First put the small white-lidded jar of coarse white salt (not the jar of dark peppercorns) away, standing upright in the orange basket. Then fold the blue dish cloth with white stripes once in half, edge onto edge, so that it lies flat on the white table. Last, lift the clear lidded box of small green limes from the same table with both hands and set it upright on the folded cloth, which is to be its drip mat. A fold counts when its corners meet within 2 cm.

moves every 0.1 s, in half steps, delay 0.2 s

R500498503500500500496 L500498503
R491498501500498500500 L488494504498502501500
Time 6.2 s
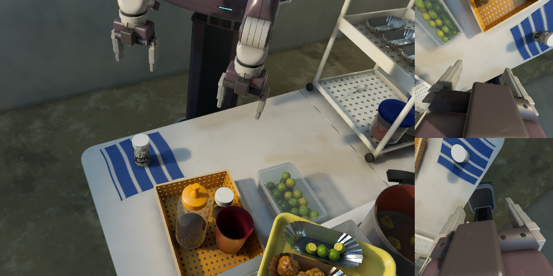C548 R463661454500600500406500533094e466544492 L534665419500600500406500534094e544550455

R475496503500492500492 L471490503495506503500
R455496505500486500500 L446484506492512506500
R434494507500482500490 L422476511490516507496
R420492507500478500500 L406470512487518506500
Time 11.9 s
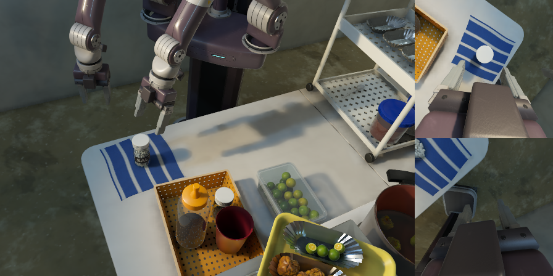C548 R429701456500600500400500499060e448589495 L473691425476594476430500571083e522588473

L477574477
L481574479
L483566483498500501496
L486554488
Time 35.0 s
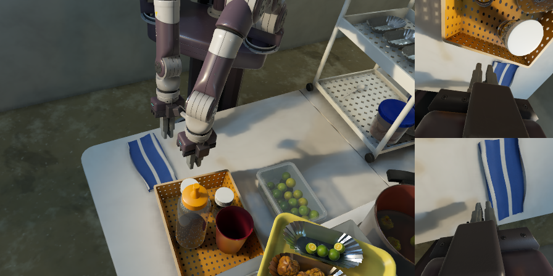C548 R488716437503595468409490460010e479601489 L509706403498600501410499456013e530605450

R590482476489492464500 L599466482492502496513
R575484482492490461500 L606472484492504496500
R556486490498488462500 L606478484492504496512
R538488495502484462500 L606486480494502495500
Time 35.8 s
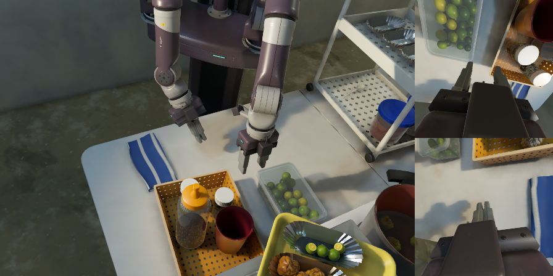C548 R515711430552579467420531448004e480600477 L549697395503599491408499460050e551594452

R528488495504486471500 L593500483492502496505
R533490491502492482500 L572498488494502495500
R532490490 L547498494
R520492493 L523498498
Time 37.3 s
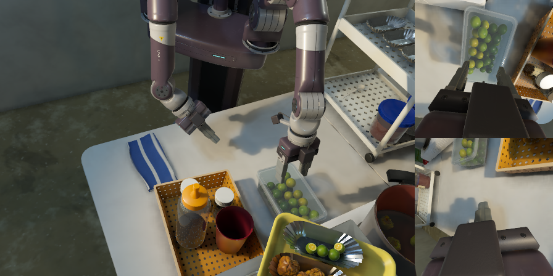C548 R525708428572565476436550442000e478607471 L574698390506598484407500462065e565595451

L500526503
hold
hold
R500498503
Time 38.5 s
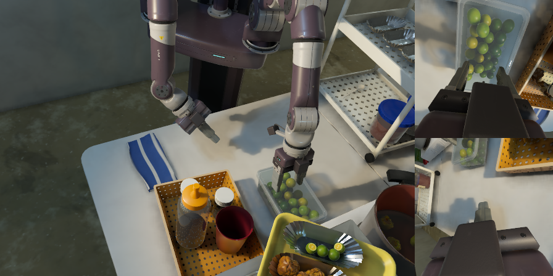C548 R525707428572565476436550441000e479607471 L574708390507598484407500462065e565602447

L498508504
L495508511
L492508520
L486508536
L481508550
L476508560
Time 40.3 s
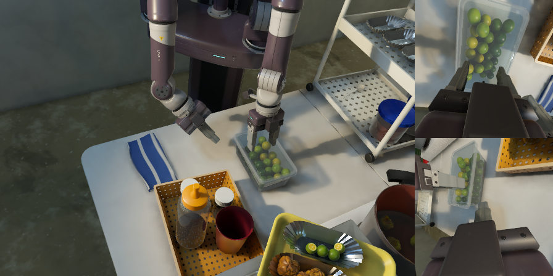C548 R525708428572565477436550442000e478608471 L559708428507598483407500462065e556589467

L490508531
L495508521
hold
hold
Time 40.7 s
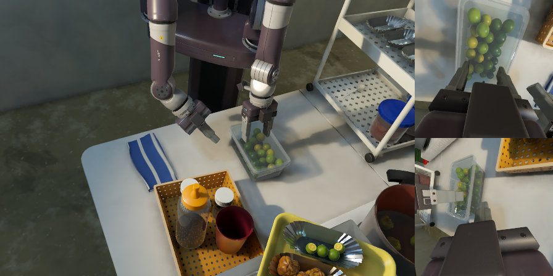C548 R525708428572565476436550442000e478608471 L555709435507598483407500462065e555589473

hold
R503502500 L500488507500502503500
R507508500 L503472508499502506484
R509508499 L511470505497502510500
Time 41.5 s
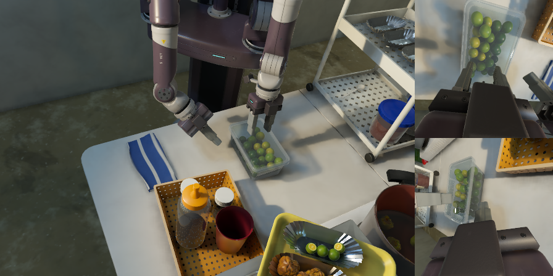C548 R527710427572565477436550442000e480609471 L558704437499598481407492464049e558582471

R512512499 L548498516491504519500
R519520496 L570506524487504526480
R524524493 L584514529486504532500
R526524492e513516494 L586516528484506533491e633540529
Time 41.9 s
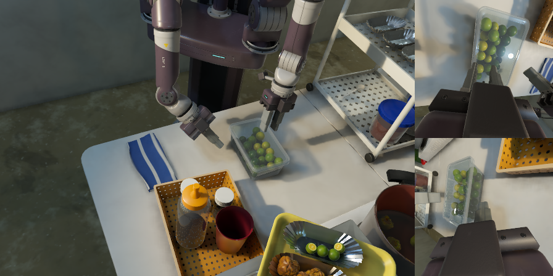C548 R529712426572565477436550442000e481611470 L567703440487596476408479467016e568579466

R523524491e511514492 L563530520485506530500e616558523
R521524492 L532548507487506526500e595576500
R519522492e509516496 L498560490487504524500e569588473
R517520493500502500500 L475564478490504521500
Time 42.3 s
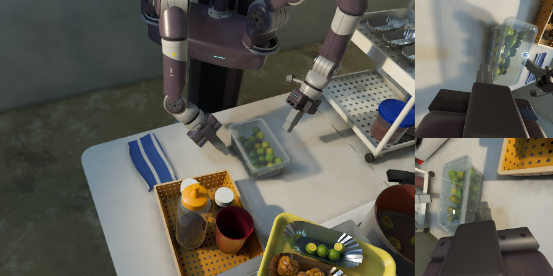C548 R535717424572566477436549442000e485617468 L582708444464587466415455474000e595588469

R514514495 L470554477492502513500
R509510499 L474540484
R504504499 L484522491
hold
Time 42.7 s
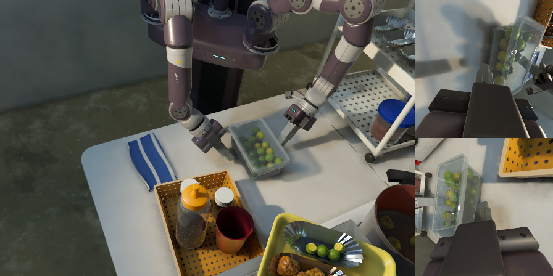C548 R538722423572566476435550442000e488622467 L578721440452579462421442479000e606605463

R500498503
hold
hold
hold
hold
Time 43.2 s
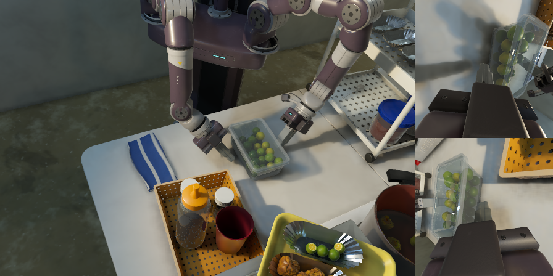C548 R539722422572566476435550442000e488622467 L577723439453579462421443479000e606608460

R497498502
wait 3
R508498504 L490496497
R516498506 L483494493501500502500
R520498508499500498500 L481494491
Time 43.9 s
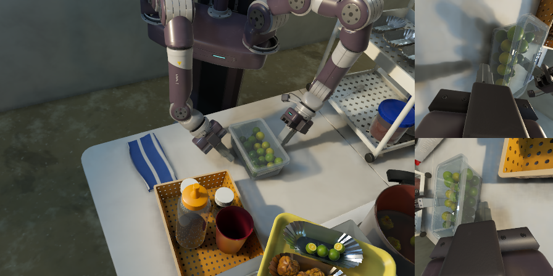C548 R538722422572566476435550442000e488622466 L577723439453579462421443479000e605608460

R517496507 L484494491
R510496508 L488496496
R502498503
hold
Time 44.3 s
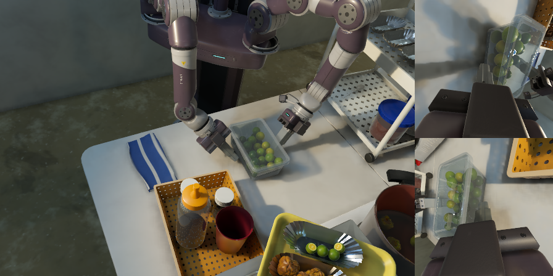C548 R542722423572565476436550442000e491623467 L573722437452579462421442479000e602607458

hold
R500498503 L498498501
R505498504 L494498499
R509496506 L489498498
R512496506 L486498498
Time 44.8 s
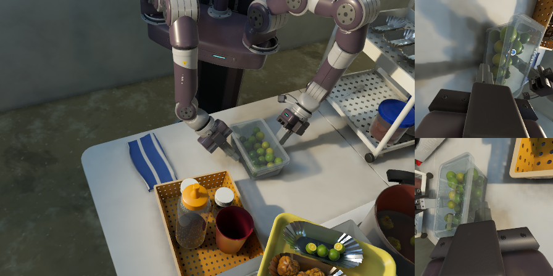C548 R543722424572565476436550442000e491623467 L573722437452579462421442479000e602607458

R512498506 L486498498
R513498508 L486498498
R513498508 L484498499498502501500
R513498508
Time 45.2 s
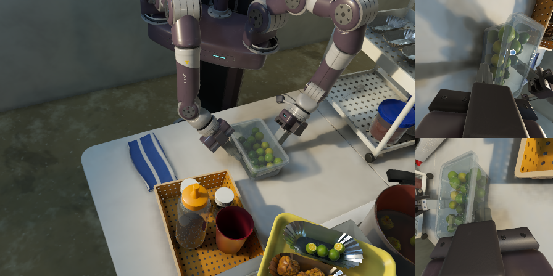C548 R544722424572565475435550442000e492622468 L571722436452579462421443479000e600607457

hold
hold
L486498498
hold
hold
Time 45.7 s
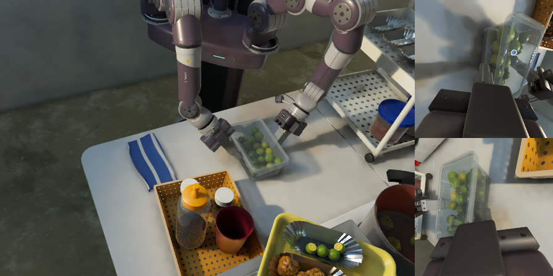C548 R544722424571566475434549443000e493622468 L571722436453580463420443479000e599607456

hold
R516494509 L487494499
R516486509 L487486499
R516478509 L487478499
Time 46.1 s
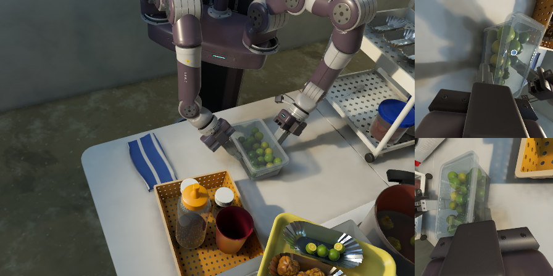C548 R544722424571566475434549443000e493622468 L570722436453580463420444479000e599607456

R514472510 L486472498
R514470510 L486470498
R515468507 L486472498
R515474507 L486476498
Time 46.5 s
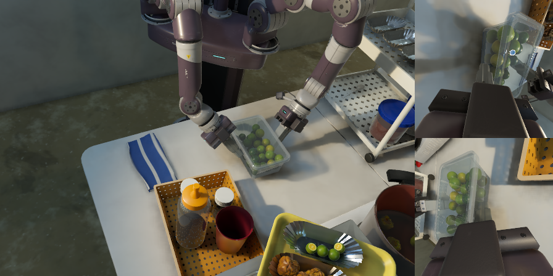C548 R544718424571566474434549443000e493618469 L571717436453580463420444479000e598603458

R516480509 L488482496
R514490510 L486490498
hold
L486496498
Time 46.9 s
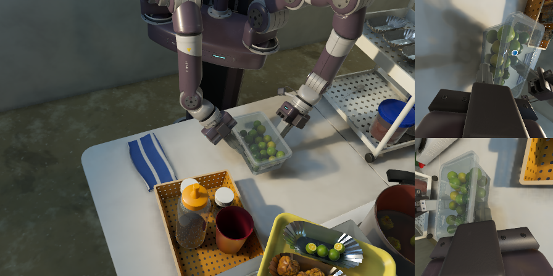C548 R545713424571566474434549443000e492615470 L571714436454580463420444479000e596598460

hold
R513496508 L484496499
R504494512 L477496502
R491492516 L465494505
R475492520 L446492511498500504500
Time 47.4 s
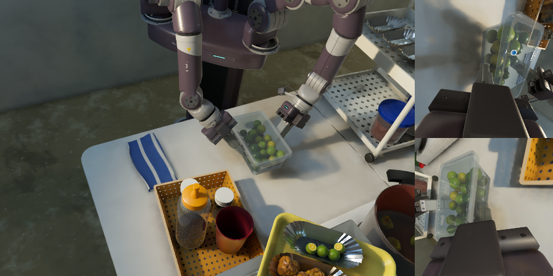C548 R544713424571566475434549443000e492614470 L570713436453580463420444479000e596598460

R459492521 L430492512
R443492520502494496500 L413492512498500504500
R431492517 L401492508498500504500
R425494511499494496500 L395494503
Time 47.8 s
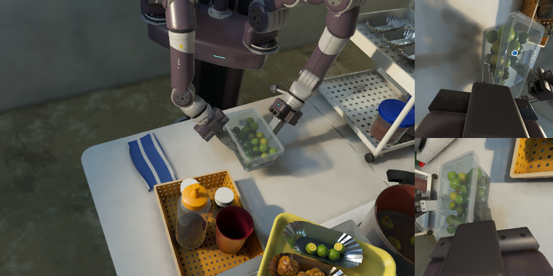C548 R537712426570566475434549443000e487612470 L563712438454580462420444478000e591597459

R423498505 L393494497499500506500
R424502497499494496500 L395496490
R424502492499494496500 L395498486499500506500
R424504489499494496500 L395500479
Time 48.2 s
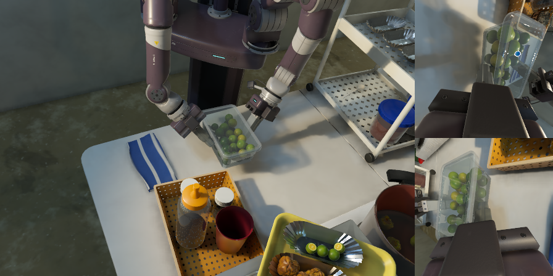C548 R519711427571567476435549442000e475610469 L544712439455580461420444476000e572597454

R423504488499494496500 L395500476496500505500
R425504487 L397498475
R425504487499496496500 L397498475
R423506488499496496500 L395498476497500507500
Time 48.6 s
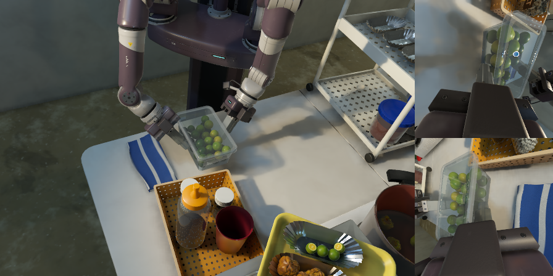C548 R500712423572566478436549440000e461612468 L525713436456581460421444475000e550598453

R423506488499496496500 L394498474
R425506487500496497500 L396496473497500507500
R428506487500496497500 L398496473
R439508489501496494500 L410498475
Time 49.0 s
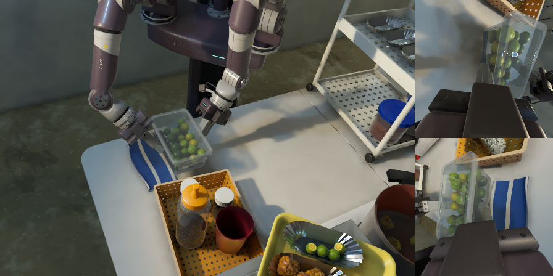C548 R481713419572566479438549439000e449618469 L507714432457580460421444473000e532599457

R451514493501496494500 L423502478496500505500
R472524498 L444512483
R490530502 L462520488497502507500
R506532505 L476522490
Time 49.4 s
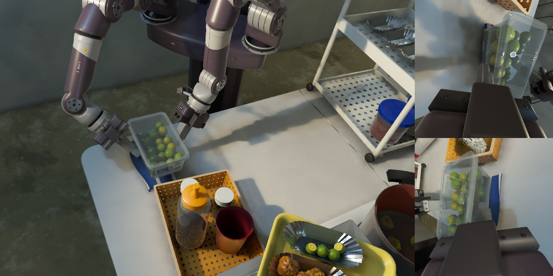C548 R465714415573566481439549438000e440625470 L491715429457581459422444472000e521601461

R512528506 L484518491
R514518510 L487508492
R514508510
hold
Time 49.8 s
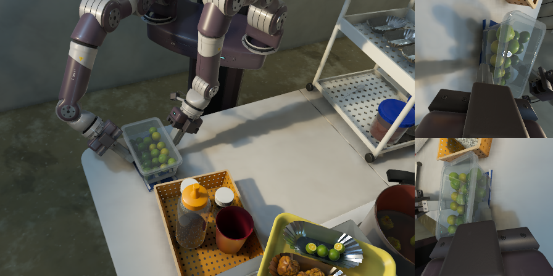C548 R462720414573566480439549438000e438632469 L487721428457580459422444472000e518606459

hold
hold
hold
R501504502 L502496499
R487502495 L517494507
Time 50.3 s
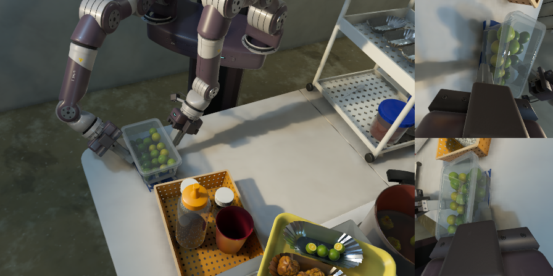C548 R462721414573565480439549437000e438632469 L487721428456580459422443473000e518607459

R470490492 L531484517
R456472497 L540468526
R445450505 L542442532
R436430510498500501527 L542422536500500500527
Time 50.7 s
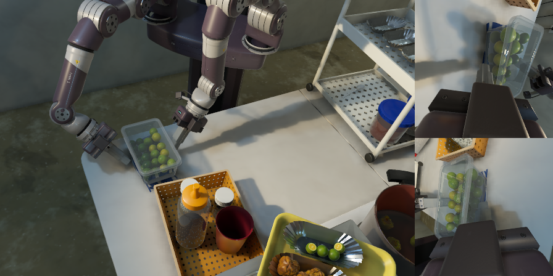C548 R458720412574565482440550437000e436636470 L491719430455579459423442473000e520606458

R439416514 L540406536
R449406514500500500540 L535398532500500500540
R456402511502500499529 L530396525500500500530
R462406509500500500528 L525402522502500499524e570420593
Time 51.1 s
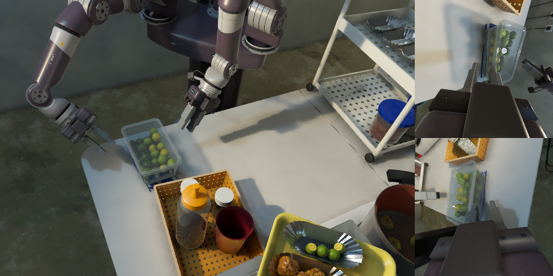C548 R445705414574565481440550437041e430629474 L500702437454579458423442474042e529591466

R471426508 L519422516
R481448508 L515444511
R492472503e498492504 L508470504500500500500e526486538
R498490501e499498498
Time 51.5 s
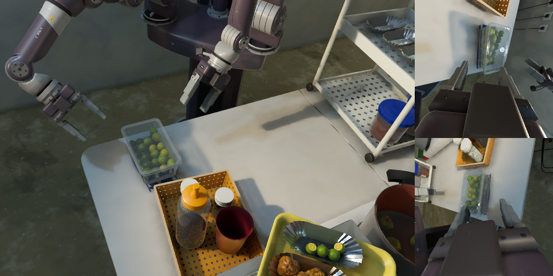C548 R437688416574565481440550437070e428620478 L504684441455579458423442474070e542575483

L501498502
hold
hold
hold
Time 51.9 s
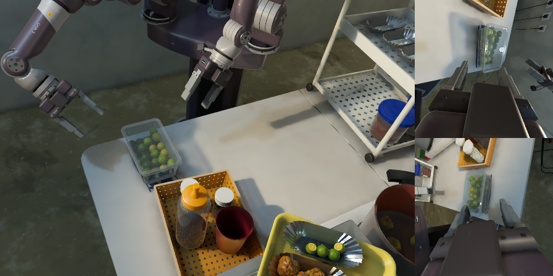C548 R437686416574565481440550437070e427618479 L505682442455579459423442474070e545573488

R504496502
R506496501 L503498500
hold
hold
hold
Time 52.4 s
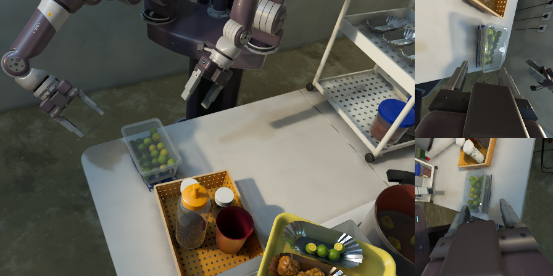C548 R437686416574565481440550437070e428618479 L505682442455579459423442474070e545573488

hold
hold
hold
hold
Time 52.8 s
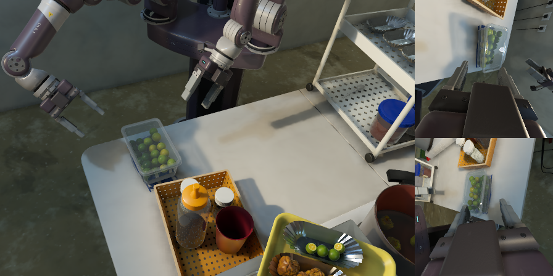C548 R437686416574565481440550437070e428618479 L505682442455579459423442474070e545573488

hold
hold
hold
hold
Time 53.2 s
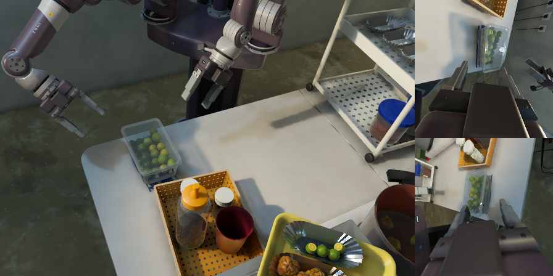C548 R437686416574565481440550437070e428618479 L505682442455579459423442474070e545573488

done
